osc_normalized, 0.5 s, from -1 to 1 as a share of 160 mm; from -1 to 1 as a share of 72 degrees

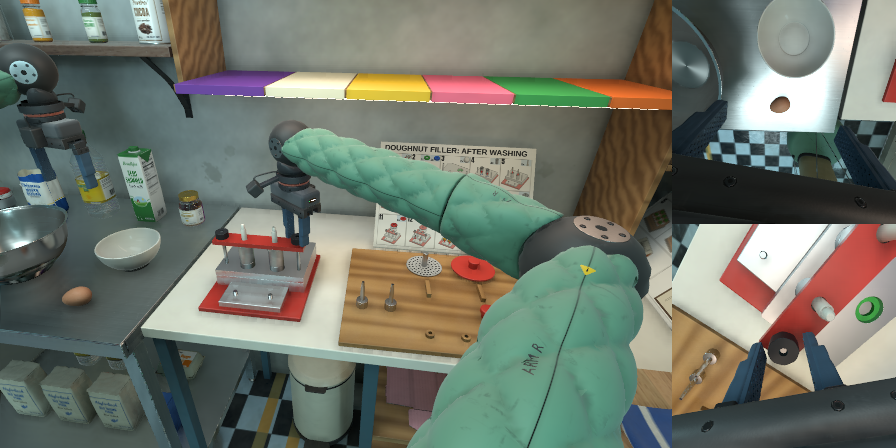R 806 5 146, 0 0 -100, 45 89 0, 39. L 674 459 270, 0 0 -100, 0 -100 0, 110. Base. Camera 202 -290 551, 83 28 -49, 32 -95 1

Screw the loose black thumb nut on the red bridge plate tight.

[-0.001, -0.001, 0.002, -0.003, 0.000, 0.388, 0.64, 0.000, -0.002, 0.001, 0.000, 0.000, 0.000, -1.00, 0.000, 0.000, 0.000]
